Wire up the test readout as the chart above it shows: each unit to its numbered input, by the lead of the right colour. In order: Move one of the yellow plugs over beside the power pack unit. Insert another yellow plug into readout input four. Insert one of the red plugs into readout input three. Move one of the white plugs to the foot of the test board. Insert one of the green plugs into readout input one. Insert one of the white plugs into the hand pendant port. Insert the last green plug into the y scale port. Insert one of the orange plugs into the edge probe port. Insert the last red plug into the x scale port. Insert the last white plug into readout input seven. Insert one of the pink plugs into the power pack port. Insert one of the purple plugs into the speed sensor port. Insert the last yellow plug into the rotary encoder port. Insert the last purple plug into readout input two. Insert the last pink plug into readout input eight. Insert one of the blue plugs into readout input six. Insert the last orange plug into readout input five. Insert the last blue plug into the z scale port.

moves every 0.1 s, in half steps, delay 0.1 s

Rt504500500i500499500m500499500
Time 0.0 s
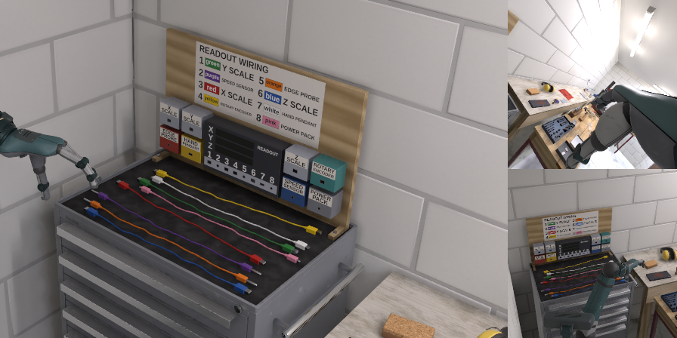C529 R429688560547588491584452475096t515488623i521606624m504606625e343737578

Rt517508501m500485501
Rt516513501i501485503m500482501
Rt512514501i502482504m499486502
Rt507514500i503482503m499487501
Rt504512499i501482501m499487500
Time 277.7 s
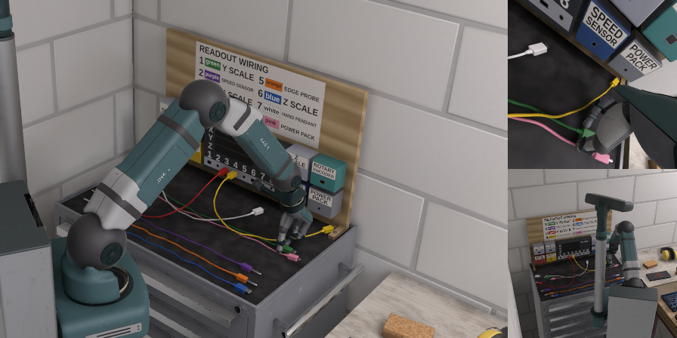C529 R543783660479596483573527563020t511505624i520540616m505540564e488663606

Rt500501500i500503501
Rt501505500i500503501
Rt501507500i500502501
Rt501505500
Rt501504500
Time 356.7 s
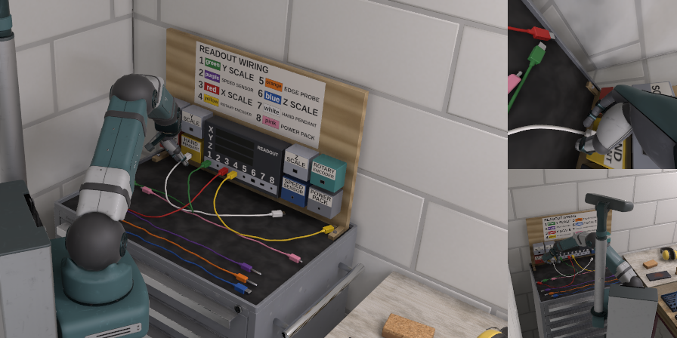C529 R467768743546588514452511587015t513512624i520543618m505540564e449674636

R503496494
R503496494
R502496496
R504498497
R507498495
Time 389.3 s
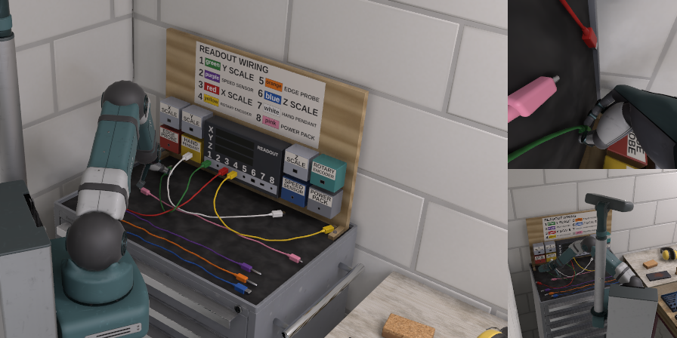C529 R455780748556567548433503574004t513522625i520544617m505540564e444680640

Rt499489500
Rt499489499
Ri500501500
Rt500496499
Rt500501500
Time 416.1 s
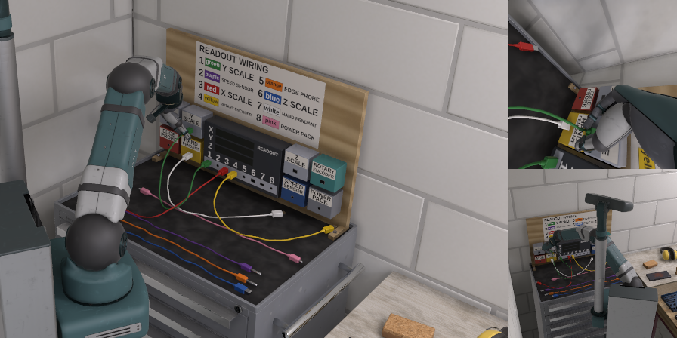C529 R468746742547587514452512587019t512506625i520539615m505540564e449665629

R504498499t498496499i500508504
Rt499499499i500509505
R500500500i501509504
Ri501502501
Ri501497498
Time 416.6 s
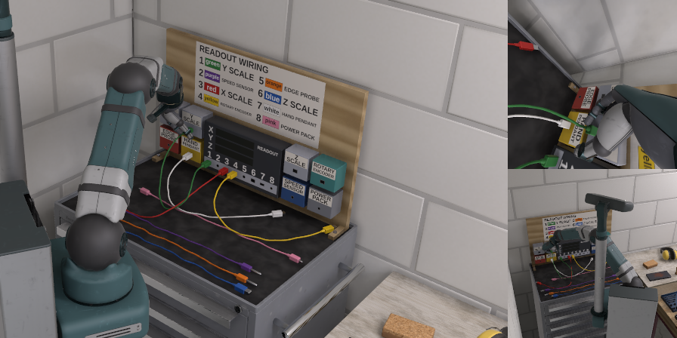C529 R468746742547587514452512587025t510504623i520549620m505540564e449665629

R500500500t500501500i500494497
Rt500502501
Rt501503500
R498500500t501503500
hold
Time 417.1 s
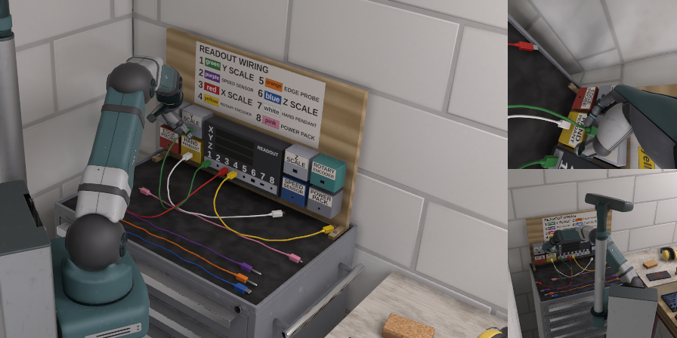C529 R468746742547587514452512587019t511507624i520543618m505540564e449665629

hold
hold
hold
R497482496500502502500t500501500
R489464491498504504500
R472456480497508512500
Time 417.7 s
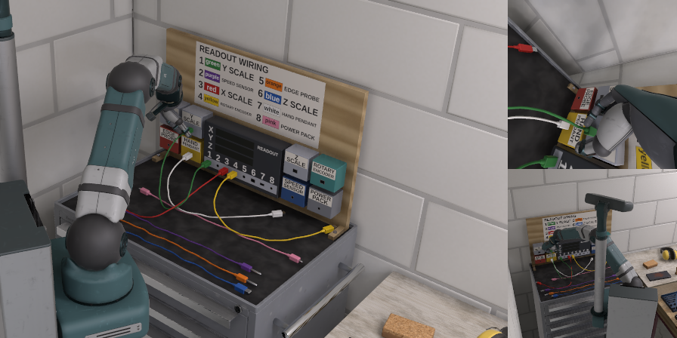C529 R467743741546588513453512587018t511508624i520543618m505540564e448663628

R455462472496516518500
R449474472495522522500
R451486474495524524500
R453492476495526526500
R455494476497528526500
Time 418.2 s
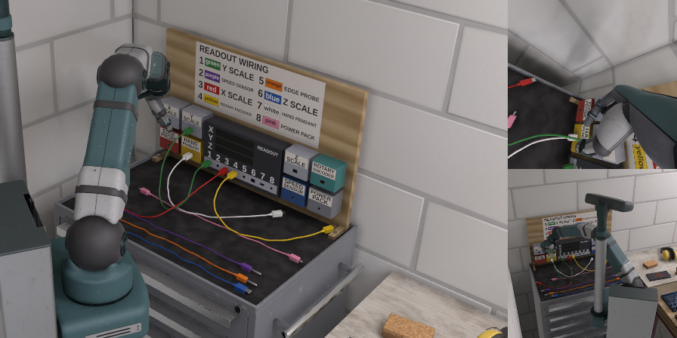C529 R454737734529596502469507595018t511509624i520543618m505540564e444657622

R457496474497528524500
R459498475497528524500
R463500473497528524500
R465502472497528522500
R465508470495528522500
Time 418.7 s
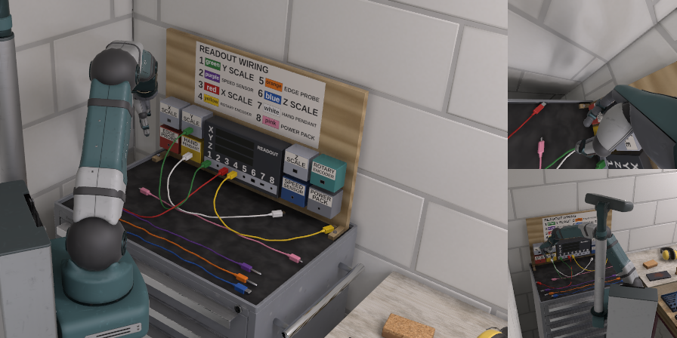C529 R443737726507600495494505600018t511509624i520543618m505540564e442653617

R466514468495528522500
R466522468497528522500
R468526468497530522500
R468534466497530522500
R470540466497528522500
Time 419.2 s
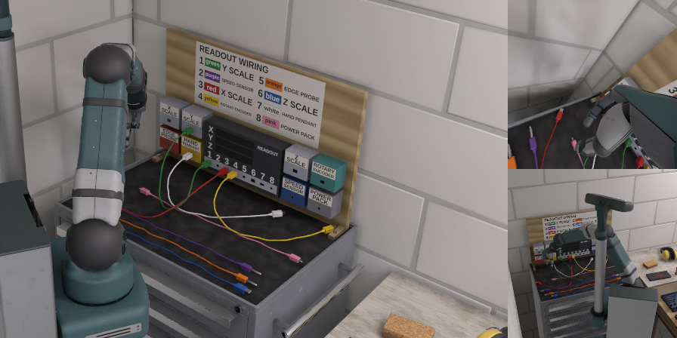C529 R433743717484599493520510597018t511509624i520543618m505540564e439650613

R470544466498528520500
R472548466498530520500
R472552464497530522500
R474554465496530520500
R476558465496530520500
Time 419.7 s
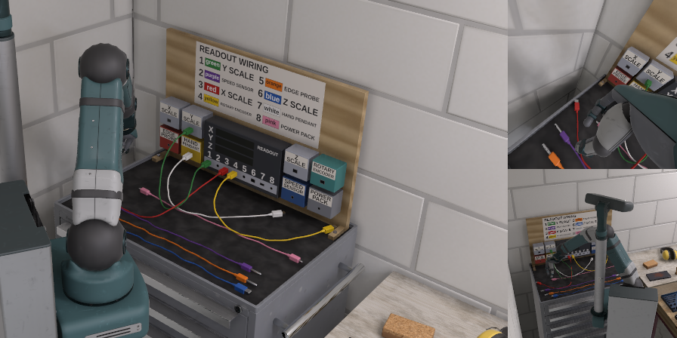C529 R424758707462593498545520587018t511509624i520543618m505540564e438649612

R476562467496530520500
R478570467496528520500
R481576471496526518500
R487566478496520514500
R492546485497514510500
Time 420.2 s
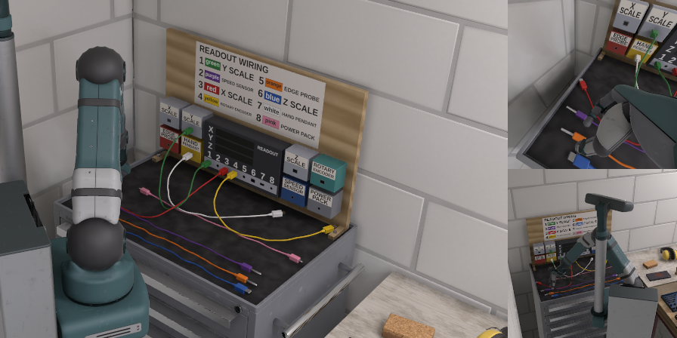C529 R419774700450586505560531574018t511509624i520543618m505540564e435654618

R495524489
R499508496500502502500
hold
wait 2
Rt501506500
hold
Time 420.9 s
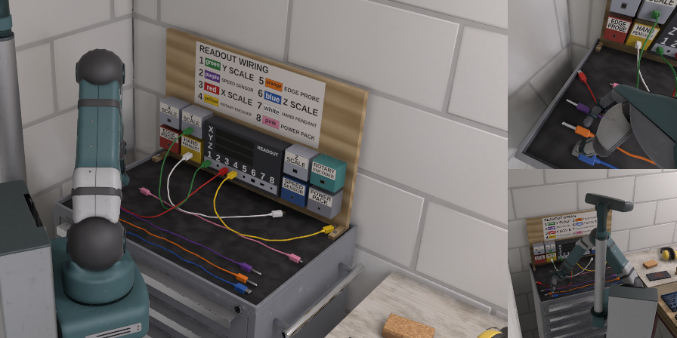C529 R418778699448585506562533572018t511509624i520543618m505540564e435655619

hold
hold
hold
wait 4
R502506498
R502510498
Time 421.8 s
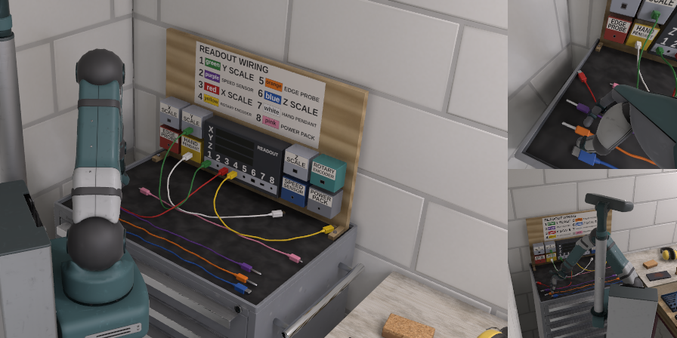C529 R418778699448585506562532572012t512514624i520543618m505540564e435655619

R502512498500500500500
R502512498
R502514498
R500514500
R500514500
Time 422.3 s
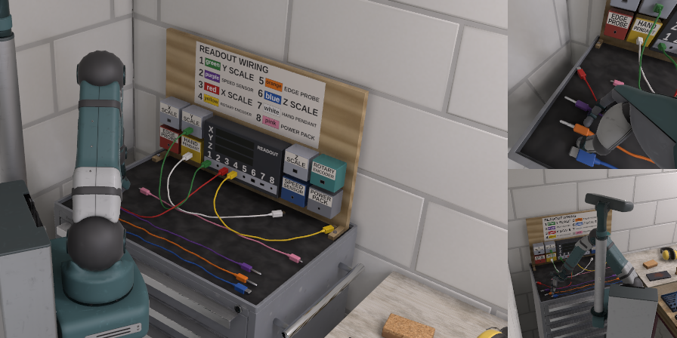C529 R419782699448585506562533572012t512515624i520543618m505540564e435657622

R500512500
hold
hold
Ri500500501
Ri500501501
Rt501507501
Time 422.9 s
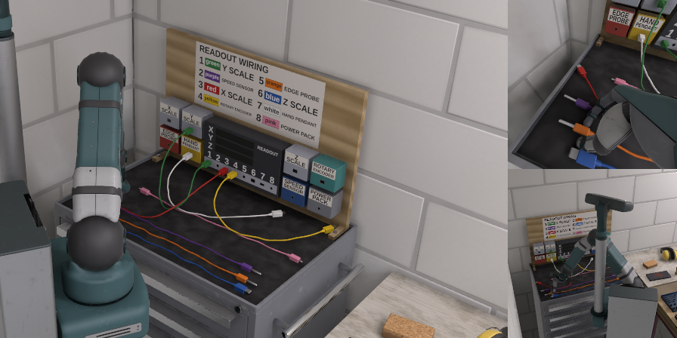C529 R419783699448585506562532572012t512515624i520543618m505540564e435658623

Rt500504502i500502501
Rt499504502
hold
R502504500t499506501i500499500
Rt500509500i500499499
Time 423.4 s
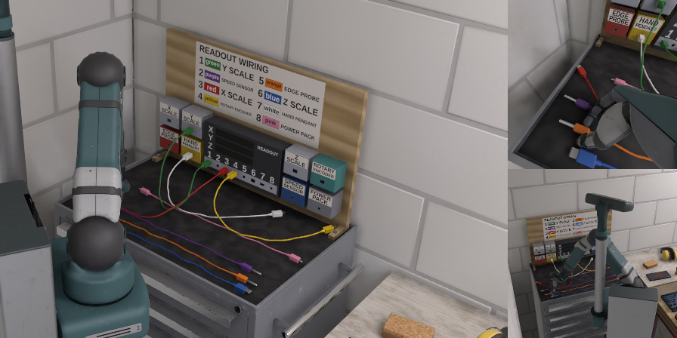C529 R418783699448585506562533572009t512518626i520544619m505540564e435658622

Rt501514499
Rt501516498
Rt502516498i500499499
Rt502517497i500498499
Rt502518497i500497499
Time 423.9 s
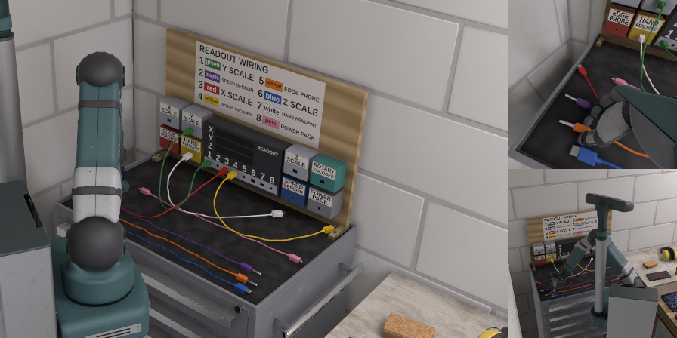C529 R418782698448585505562533572006t512521626i520544618m505540564e434657622

Rt502518496i500496498
Rt502518496i499495498
Rt502518496i499494497
hold
Ri500493496
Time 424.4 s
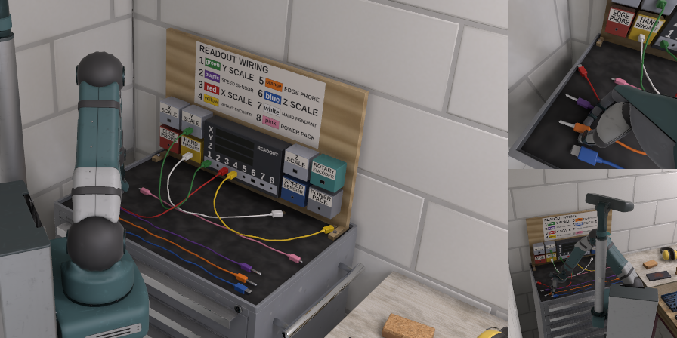C529 R418782698448585505562533572005t513522626i519544618m505540564e434657622

hold
Rt503518496i500494496
Ri499496497
hold
R506506503i500496497
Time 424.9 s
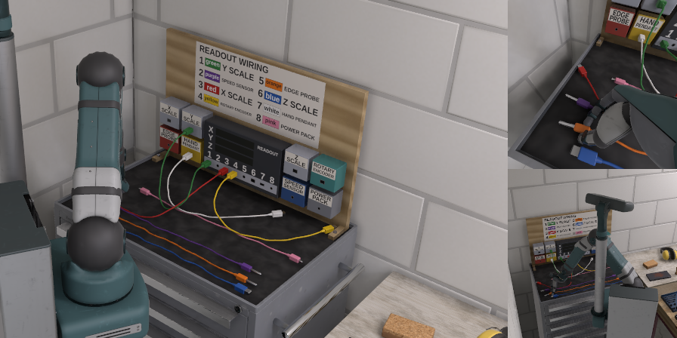C529 R418782698448585505562533572004t513522626i521543618m505540564e434658622

hold
hold
Ri499495497
R507502505i499494497
R507490505
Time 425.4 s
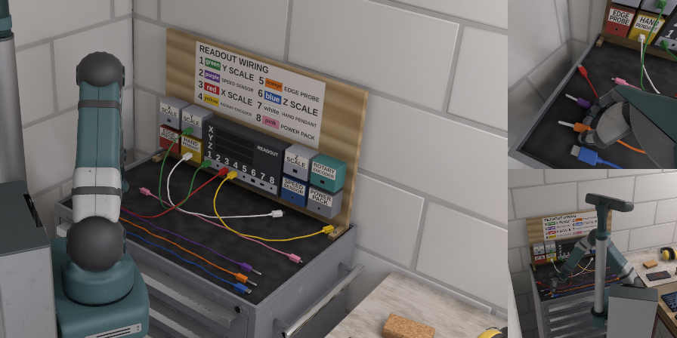C529 R418782699448585505562533572003t513524625i523544618m505540564e434657622

R505474505502502500500i497495498
R507454509501510504500
R510446517499518508500t504514497i496494496
R515454528499524512500t504515496
R516468536498530514500
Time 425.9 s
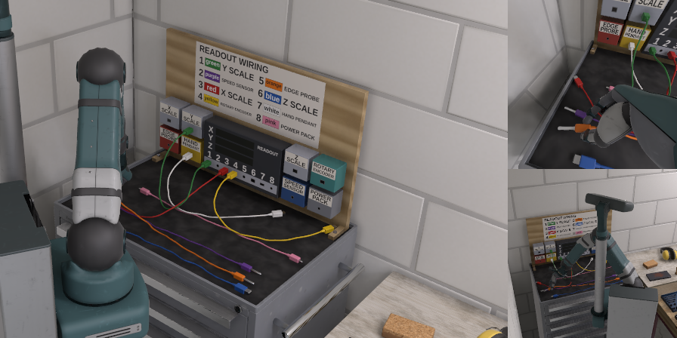C529 R420771704444581513569538562002t510527625i518547620m505540564e436653617

R515478538498532516500
R516484536498534516500t505516496i502492496
R516488536498534516500
R516492536498532516500
R516494536498532516500
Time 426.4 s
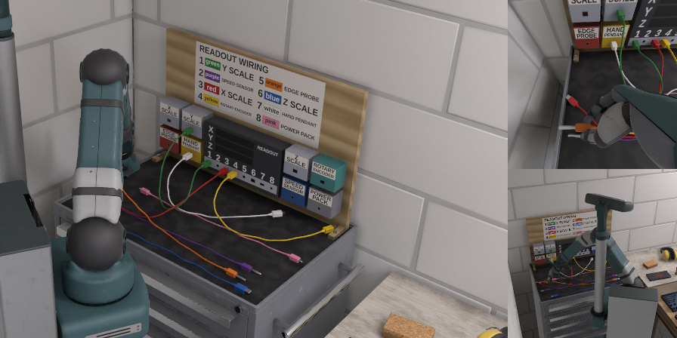C529 R424767715438573530578550537000t510529624i522547620m505540564e437655620

R516494534498532516500
R516494532498532516500
R514496532496534516500
R512496530496534516500
R512498530496532516500
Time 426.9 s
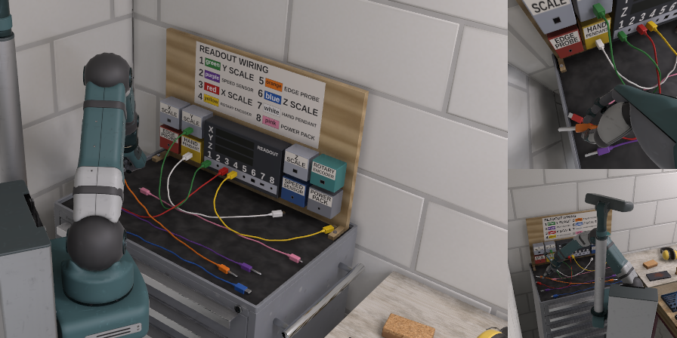C529 R427765724440566545577562513000t510529624i522547620m505540564e438659624

R511498528494532515500
R509498527494532515500
R509496527494532513500
R509498527492532513500
R509498527492534513500
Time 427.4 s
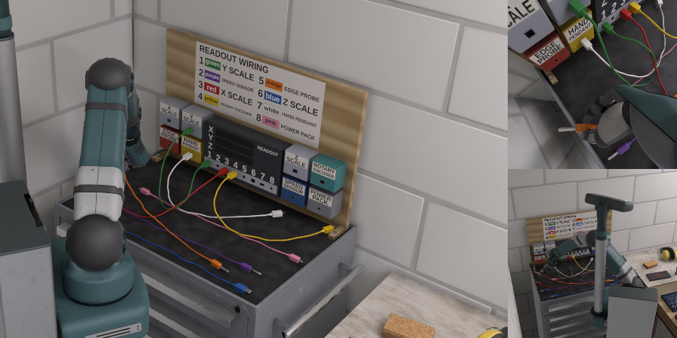C529 R430765733448561560567573484000t510529624i522547620m505540564e438664628

R511498528492534513500
R510498530492534513500
R512498532495534511500
R514498536495532511500
R522500537495532509500
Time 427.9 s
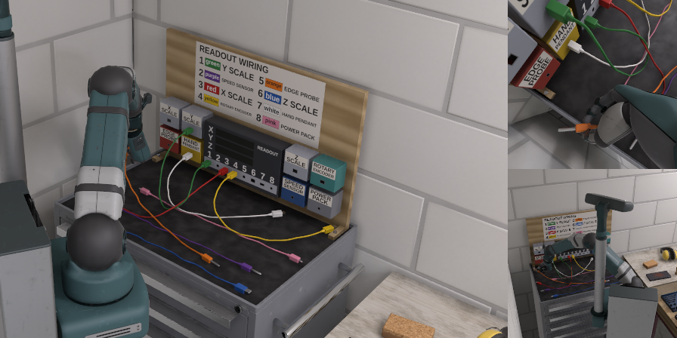C529 R433764741461560570551577462000t510529624i522547620m505540564e438671634

R535506530497530508500
R546512518499526506500
R556518503500522504500
R557520493500516502500
R549514498502510500500
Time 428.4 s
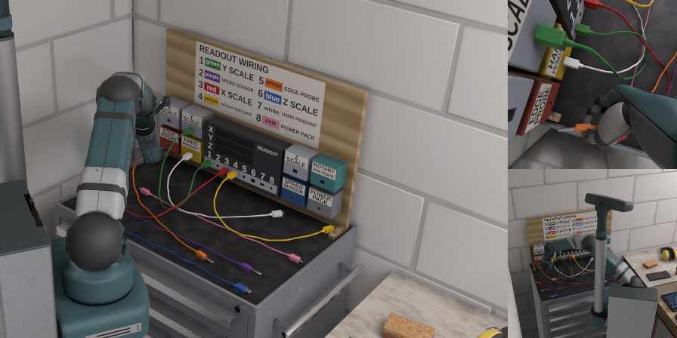C529 R446768745474560576537579451000t510529624i522547620m505540564e443677638

R533508506500506500500
R517504506
hold
R502498498
hold
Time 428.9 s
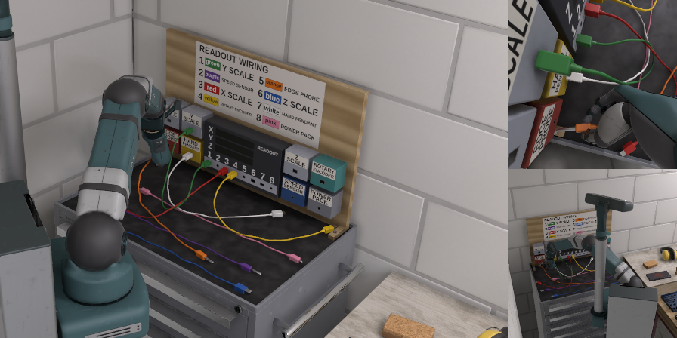C529 R451769746476560577535579450000t510529624i522547620m505540564e445678639

hold
hold
hold
R498498500500504502500
R498498500500506502500
R498498500498510504500
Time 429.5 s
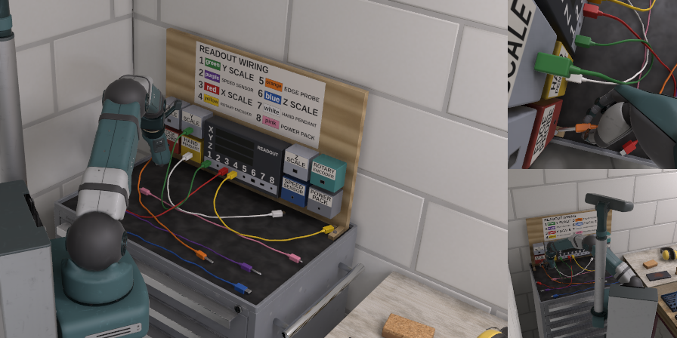C529 R450769746478560577533579448000t510529624i522547620m505540564e444678639

R498498500495512505500
R498498502495514505500
R500498502495514505500
R500496502497514506500
R498496502498514504500
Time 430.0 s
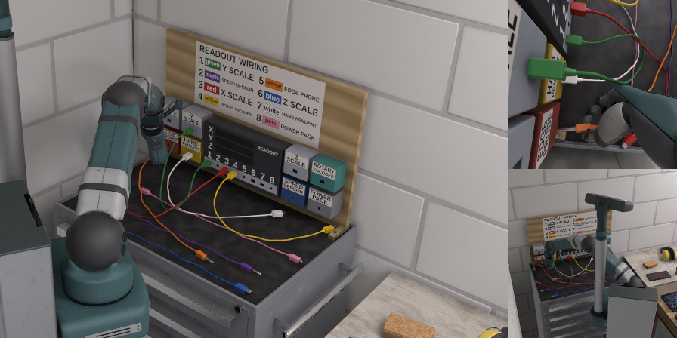C529 R450768747485562577523578442000t510529624i522547620m505540564e444680640

R498496502496514503500
R498496502496514503500
R498498500498512504500
R500498500498508502500
R500498500498504502500
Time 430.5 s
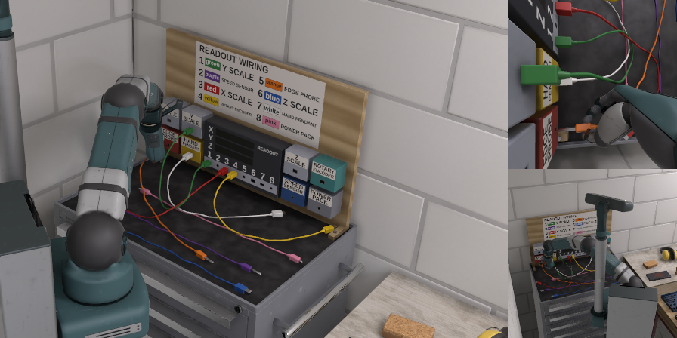C529 R450767747491564576513577437000t510529624i522547620m505540564e443682641

R500500500
hold
hold
R502500500
R504500502
R506500503
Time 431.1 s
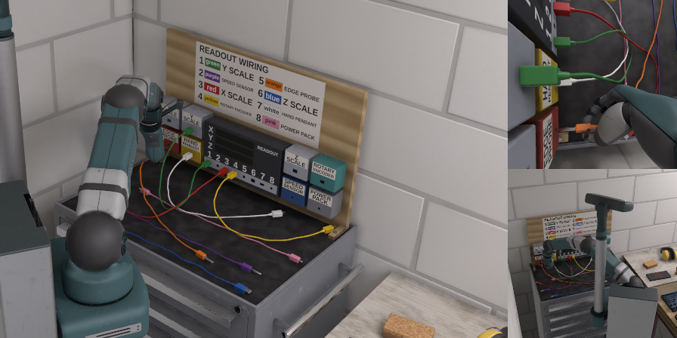C529 R451768747492564576513577437000t510529624i522547620m505540564e443683641

R503500504
R503498504
R503498504
R506500503
R506500503
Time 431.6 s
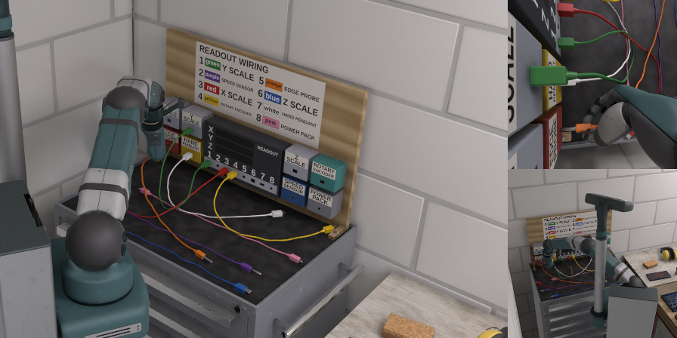C529 R451767748492564576513577437000t510529624i522547620m505540564e444684642

R503500504
R503500504
hold
hold
hold
R502500502
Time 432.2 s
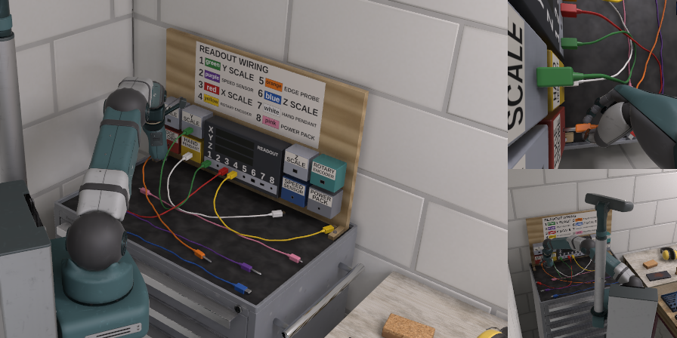C529 R452768749492564576513576437000t509529624i522547620m505540564e444685642

R503500506500500500500
R505500507
R507500507
R507500509
R507500509
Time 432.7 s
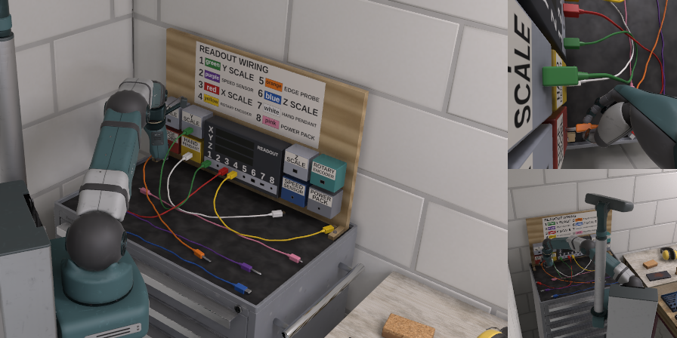C529 R453768750492564576513576437000t509530624i522547620m505540564e445688643

hold
hold
R502500502
hold
hold
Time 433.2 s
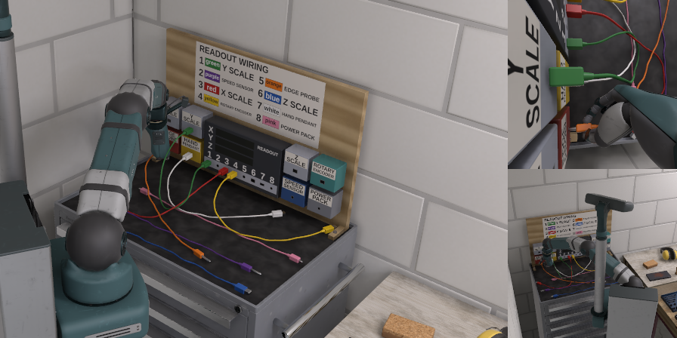C529 R454768751492564576513576437000t509530624i522547620m505540564e445689644

Rt502492500i501502502
Rt501487501i501503502
Rt501485501i500503502
Rt499486500i500504502
Rt500491499i499501501
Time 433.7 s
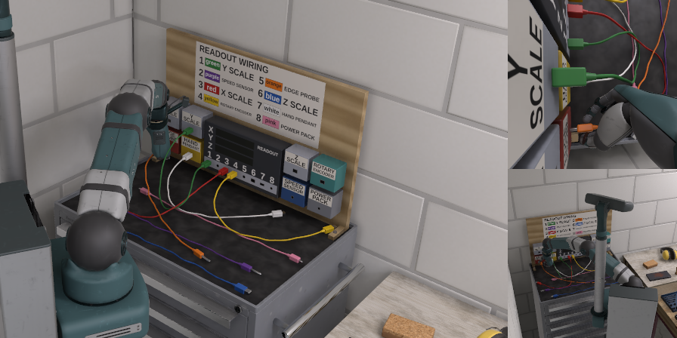C529 R454768752492564576513576437013t510517625i522550622m505540564e445689644

Rt501497500
Rt502501500i499499500
Rt502503500
Ri499500501
hold
Ri500501501
hold
R500498498
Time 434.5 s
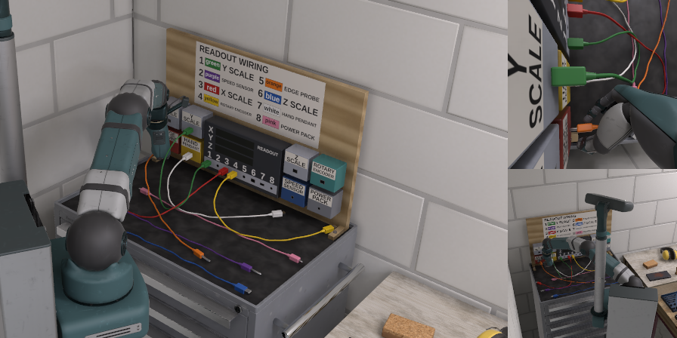C529 R454768752492564576513576437017t511514624i521552624m505540564e445689644

R497488492502500500500
R492476483506498499500
R487464474508488497500
R483458472509476493500
R485466478507470491500i499498499
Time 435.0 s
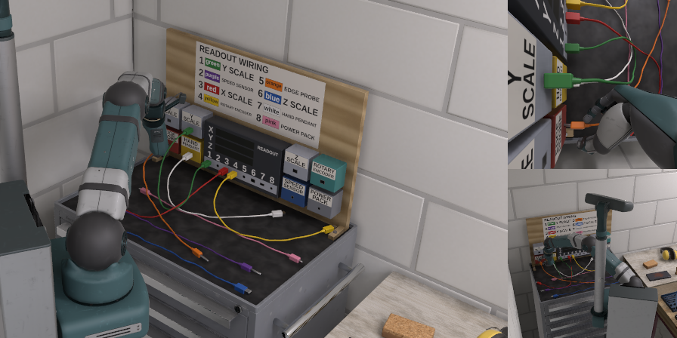C529 R451760746485559579523580444017t511514624i521552624m505540564e444677638

R488480484507468489500
R489488489505466489500
R491490491505466489500
R491490493505466489500i501501500
R493492493504466486500
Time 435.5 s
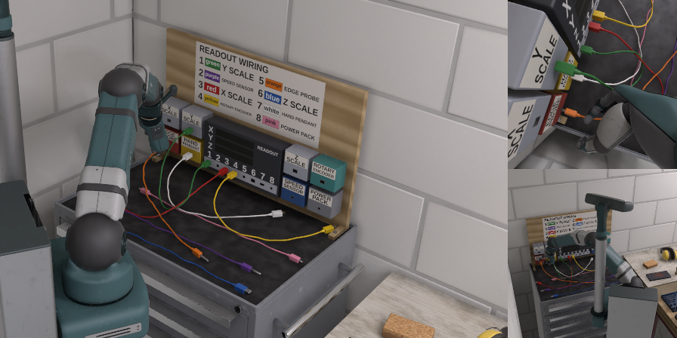C529 R447756743466558574548578460017t511514624i521552624m505540564e444669633

R493494495504466486500
R494492497504468486500
R494494497504468486500
R496496498502466486500
R498496500502466486500
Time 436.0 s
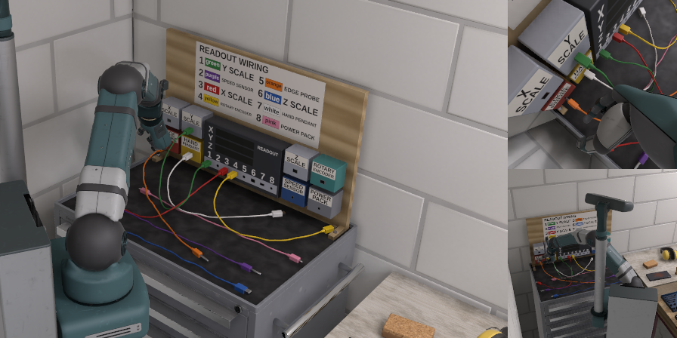C529 R445755742453561564566572479017t511514624i521552624m505540564e444667631

R498496502504468486500
R498496502504468486500
R500496502502468484500
R502496502502468484500
R500498502504466484500
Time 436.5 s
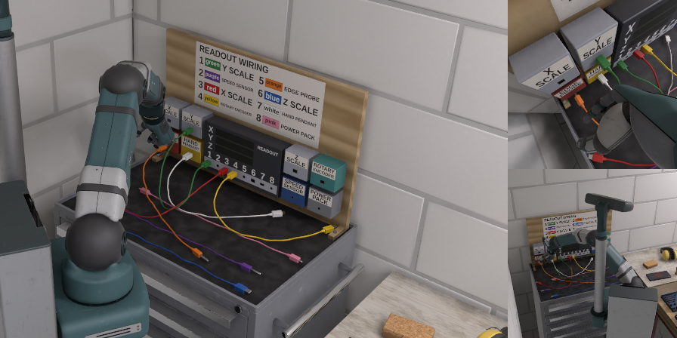C529 R445755742445567550578562503017t511514624i521552624m505540564e444667631

R500498504504468484500
R500496504502468484500
R500496502502468484500
R500498502502468484500
R500498504502468484500
